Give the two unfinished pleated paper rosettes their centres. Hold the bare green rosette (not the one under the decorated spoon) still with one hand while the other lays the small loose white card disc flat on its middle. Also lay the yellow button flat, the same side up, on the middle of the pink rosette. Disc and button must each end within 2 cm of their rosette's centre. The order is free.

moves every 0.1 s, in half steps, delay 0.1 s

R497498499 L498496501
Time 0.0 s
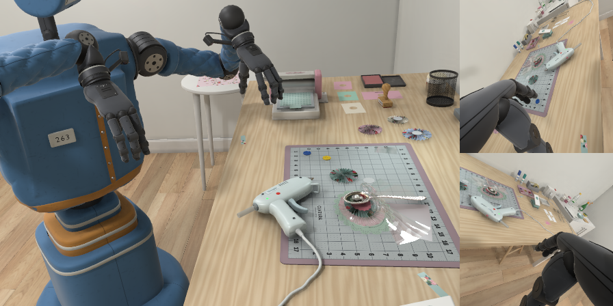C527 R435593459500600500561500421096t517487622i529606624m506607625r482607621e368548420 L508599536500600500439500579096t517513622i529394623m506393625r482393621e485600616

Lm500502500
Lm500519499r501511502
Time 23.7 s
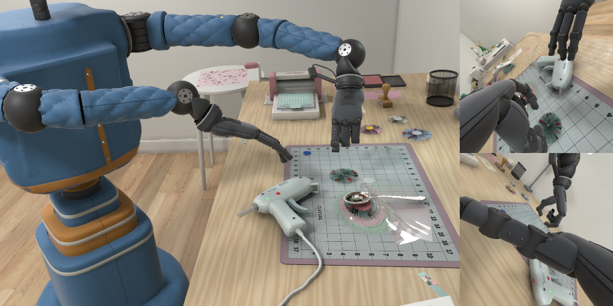C527 R499618467515598487598486511096t624501532i532628611m506624621r479633608e393565449 L554617481500600500522500598015t517476608i526432609m506456575r487460567e505558553

L495494503
R496494500
Re502508496 Le503506498
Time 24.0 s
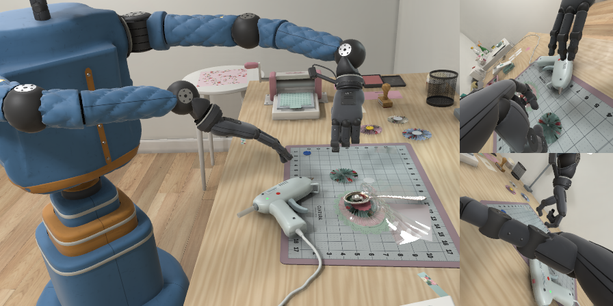C527 R499617468515598487598486511096t624501532i532628611m506624621r479633608e393565449 L554617481500600500522500598015t517476608i526432609m506456575r487460567e505558553

Re505512492 Le505510501
Re505514492 L496496500e505512501
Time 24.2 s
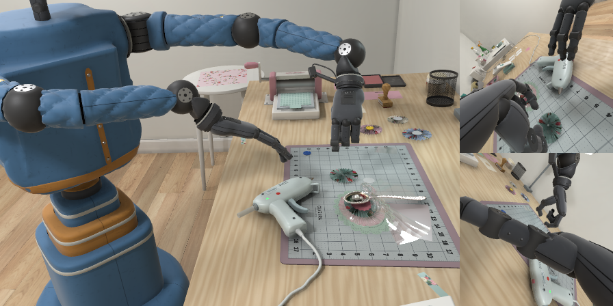C527 R499617468515598487598486512096t624501532i532628611m506624621r479633608e394566448 L554617482500600500522500598015t517476608i526432609m506456575r487460567e506559554

Re505512492 Le505510501
R497494502e505514490 Le507514503
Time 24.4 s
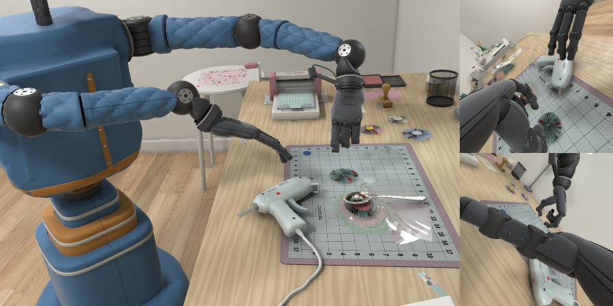C527 R499617467515598487598486511096t624501532i532628611m506624621r479633608e394567447 L554617481500600500522500598015t517476608i526432609m506456575r487460567e506560556

Re505514490 L497494502e508518502
Re506516487 Le509518504
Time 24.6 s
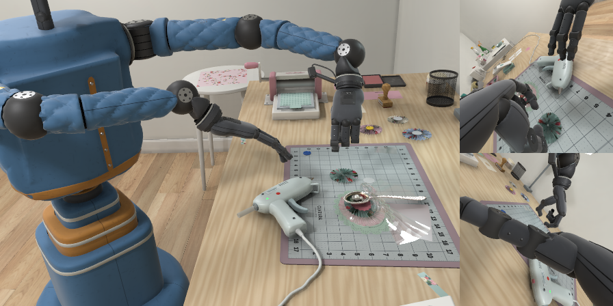C527 R499617468515598487598486511096t624501532i532628611m506624621r479633608e394568445 L554617482500600500522500598015t517476608i526432609m506456575r487460567e507561557

R496494500e506518487 L496492500e509518504
Re506520487 Le509522504
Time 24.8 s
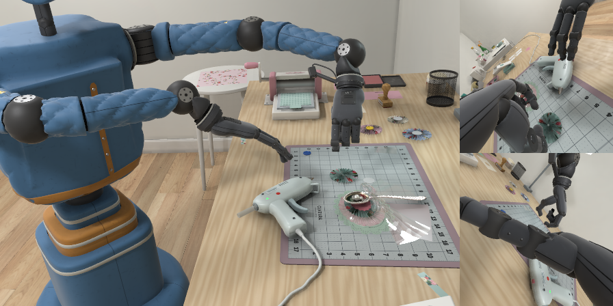C527 R499617468515598487598486511096t624501532i532628611m506624621r479633608e395570443 L554617481500600500522500598015t517476608i526432609m506456575r487460567e509563558

Re508520486 Le509524504
Re510524485 Le511526503
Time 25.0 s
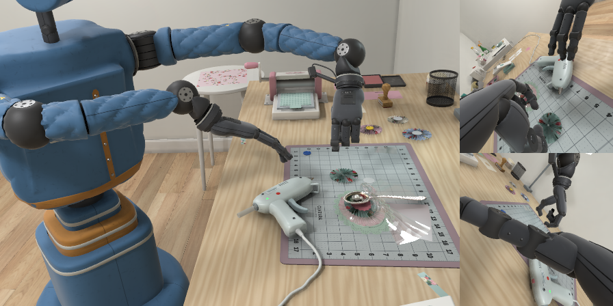C527 R499617468515598487598486511096t624501532i532628611m506624621r479633608e396572441 L554617481500600500522500598015t517476608i526432609m506456575r487460567e510565560

Re510524485 L496496500500500500500e510528501
R497494502e511524487 Le510528501
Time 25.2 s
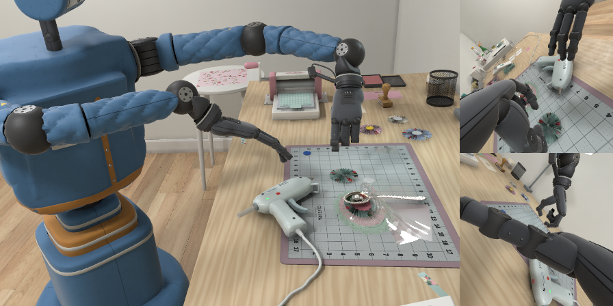C527 R499617467515598487598486511096t624501532i532628611m506624621r479633608e396574439 L554617481500600500522500598015t517476608i526432609m506456575r487460567e511568561

Re511524487 Le509528499
Re511524487 Le510530497
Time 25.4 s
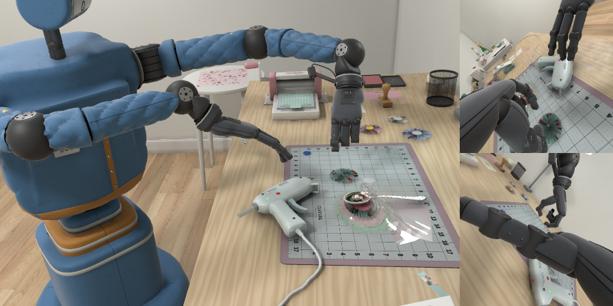C527 R499617468515598487598486511096t624501532i532628611m506624621r479633608e397577437 L554617481500600500522500598015t517476608i526432609m506456575r487460567e512571562

Re511524487 Le510530497
Re511526487 Le511532495
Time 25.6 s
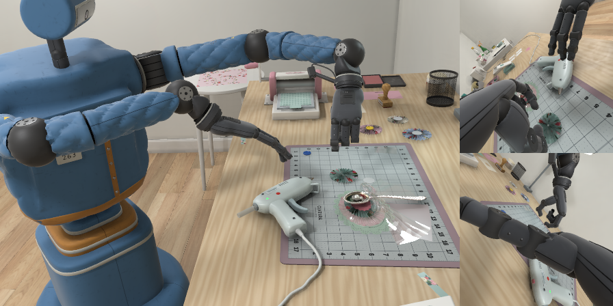C527 R499617468515598487598486511096t624501532i532628611m506624621r479633608e398579435 L554617481500600500522500598015t517476608i526432609m506456575r487460567e513574563

Re513526487 L497496502e510534494
Re513526487 Le509534492
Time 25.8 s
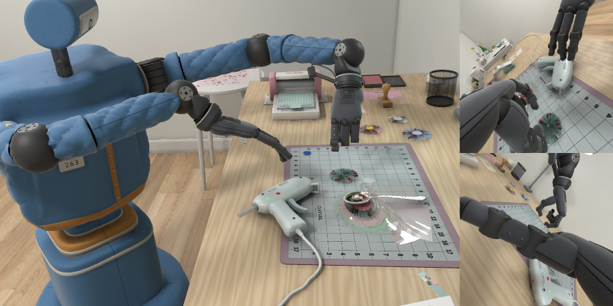C527 R499617468515598487598486511096t624501532i532628611m506624621r479633608e399581434 L554617481500600500522500598015t517476608i526432609m506456575r487460567e514578563

Re513526487 Le511534491
Re514528489 Le510534489
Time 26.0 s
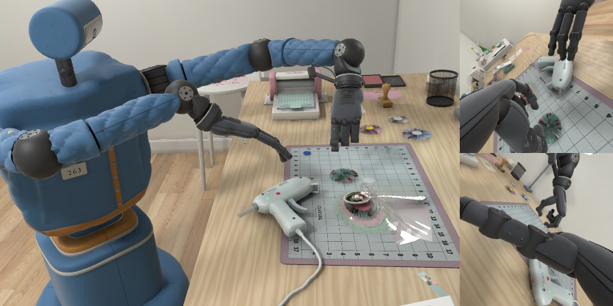C527 R499617468515598487598486511096t624501532i532628611m506624621r479633608e401584432 L554617482500600500522500598015t517476608i526432609m506456575r487460567e515581563

Re514528489 Le510534489
R497498502e513526490 Le509534488
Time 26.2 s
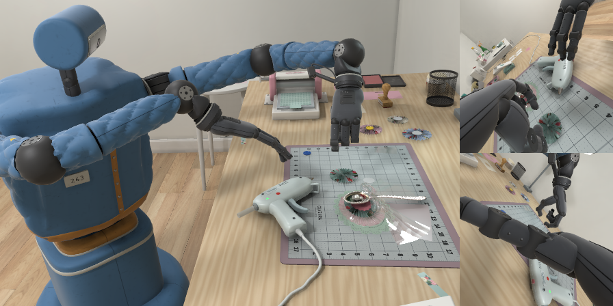C527 R499617468515598487598486511096t624501532i532628611m506624621r479633608e402587431 L554617481500600500522500598015t517476608i526432609m506456575r487460567e516585563

Re512524493 Le509530488
Re510522494 Le508526486
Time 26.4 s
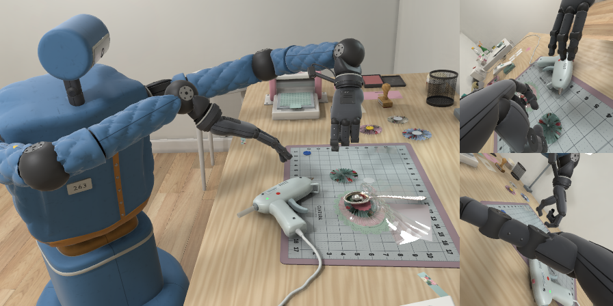C527 R499617468515598487598486511096t624501532i532628611m506624621r479633608e403589430 L554617481500600500522500598015t517476608i526432609m506456575r487460567e517588563

R497498499e510520494 L497498499e508524486
Re510520494 Le508524486
